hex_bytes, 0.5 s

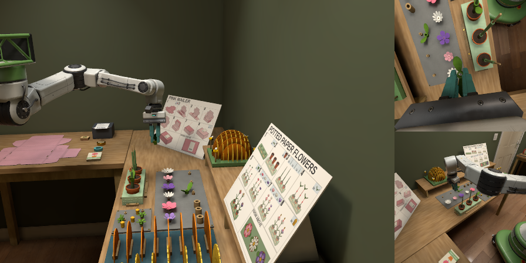R -189 477 1463, 1 97 -23, -100 0 -3, 15. Base. Camera 1445, 0 29 96, 100 1 0

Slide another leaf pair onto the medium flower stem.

839B1074481E76E75FDC3800800800
